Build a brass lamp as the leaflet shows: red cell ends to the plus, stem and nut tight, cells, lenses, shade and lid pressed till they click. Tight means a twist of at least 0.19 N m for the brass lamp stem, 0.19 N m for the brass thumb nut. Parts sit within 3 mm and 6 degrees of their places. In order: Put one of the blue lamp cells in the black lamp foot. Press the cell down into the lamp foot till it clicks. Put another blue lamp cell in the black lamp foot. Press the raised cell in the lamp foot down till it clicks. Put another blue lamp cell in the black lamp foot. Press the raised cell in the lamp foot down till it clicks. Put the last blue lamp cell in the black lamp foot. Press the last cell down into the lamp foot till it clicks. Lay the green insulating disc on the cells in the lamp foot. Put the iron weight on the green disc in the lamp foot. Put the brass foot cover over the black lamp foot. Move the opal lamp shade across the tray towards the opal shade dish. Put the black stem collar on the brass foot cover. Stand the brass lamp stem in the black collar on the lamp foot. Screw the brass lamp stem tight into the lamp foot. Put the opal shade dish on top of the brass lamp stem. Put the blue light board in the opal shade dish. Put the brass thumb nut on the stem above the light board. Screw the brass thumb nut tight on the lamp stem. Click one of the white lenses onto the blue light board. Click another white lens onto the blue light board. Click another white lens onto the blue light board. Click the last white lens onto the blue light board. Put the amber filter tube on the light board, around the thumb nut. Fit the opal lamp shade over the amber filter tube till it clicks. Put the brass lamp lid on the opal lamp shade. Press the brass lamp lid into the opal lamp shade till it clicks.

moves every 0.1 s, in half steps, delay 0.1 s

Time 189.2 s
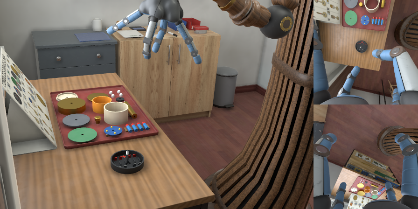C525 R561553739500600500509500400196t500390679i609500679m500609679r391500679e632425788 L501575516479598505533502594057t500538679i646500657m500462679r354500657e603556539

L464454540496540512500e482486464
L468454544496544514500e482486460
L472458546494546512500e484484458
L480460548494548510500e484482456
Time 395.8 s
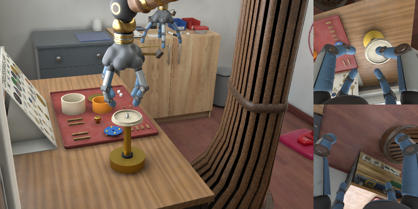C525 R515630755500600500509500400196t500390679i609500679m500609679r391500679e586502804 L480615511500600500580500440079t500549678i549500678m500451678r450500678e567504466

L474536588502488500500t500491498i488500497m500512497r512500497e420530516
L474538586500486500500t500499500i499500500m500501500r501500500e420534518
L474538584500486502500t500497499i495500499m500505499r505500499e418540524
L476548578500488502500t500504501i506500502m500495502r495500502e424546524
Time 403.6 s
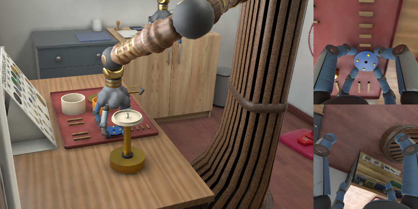C525 R515630755500600500509500400196t500390679i609500679m500609679r391500679e586502804 L468665548500600500593500462068t500543679i546500679m500456679r455500679e528544480

Li498500499m500504498
Lr504499499
L504504498
L504502498
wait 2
L502500498
Lm499504499r504500499
L502498498
hold
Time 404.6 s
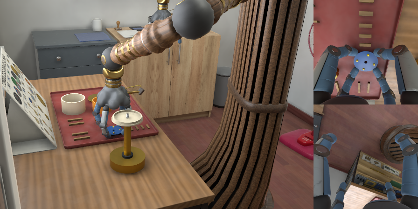C525 R515630755500600500509500400196t500390679i609500679m500609679r391500679e586502804 L468665548500600500593500462067t500543678i543500678m500457678r456500678e528544480

L502496498m499504499
L502494500
L502492500
L502492500
L502486498e496486500
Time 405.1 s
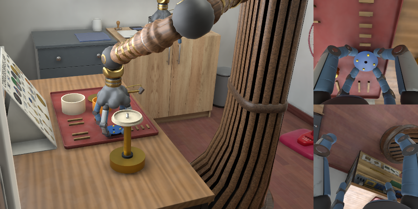C525 R515630755500600500509500400196t500390679i609500679m500609679r391500679e586502804 L468664548500600500593500462067t500543678i543501678m500457678r456500678e529543479

L502478498
L502466500
L502454500
L502442500500502500500
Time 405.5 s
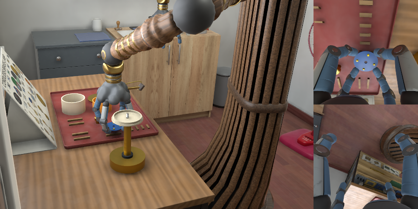C525 R515630755500600500509500400196t500390679i609500679m500609679r391500679e586502804 L468659548500600500593500462067t500543678i543501678m500457678r456500678e529539479

L502434500500506500500e502452494
L502426498500508500500e504446494
L504422494500508498500e508444492
L506422486500510498500e518446490
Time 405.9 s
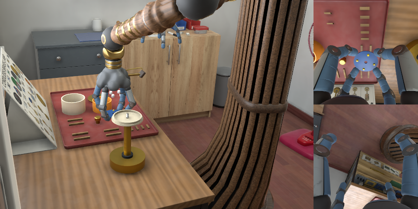C525 R515630755500600500509500400196t500390679i609500679m500609679r391500679e586502804 L468645548499600500591501459067t500543678i543501678m500457678r456500678e530529477

L510426476500510500500e526444488
L514432464502508500500
L516440450502508500500
L522456438500510498500
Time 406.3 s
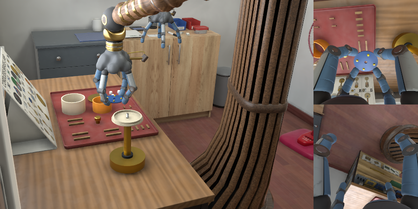C525 R515630755500600500509500400196t500390679i609500679m500609679r391500679e586501804 L470628543499600500588501453067t500543678i543501678m500457678r456500678e537516474

L524466430500510498500e556468482
L524474428500510500500e558472484
L526480426500510500500e564478482
L526482424500508500500e560484486
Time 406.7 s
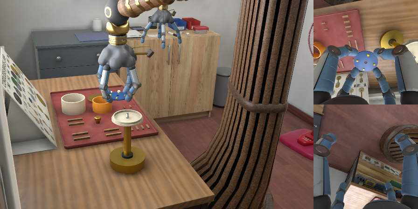C525 R515630755500600500509500400196t500390679i609500679m500609679r391500679e586502804 L474620528500600500584500446067t500543678i543501678m500457678r456500678e551509469

L526482424500508500500e560482488
L526484426500510500500
L524486426498508500500
L524492432498508498500
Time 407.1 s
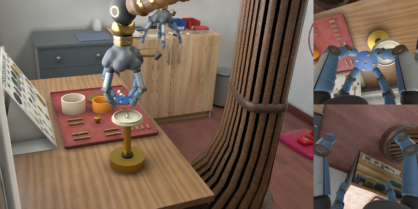C525 R515630755500600500509500400196t500390679i609500679m500609679r391500679e586502804 L480616512499600501580501440067t500543678i543501678m500457678r456500678e566505466

L520500440500508498500e538498494
L514510456500504500500e524502496
L510520476498502500500
L506520490
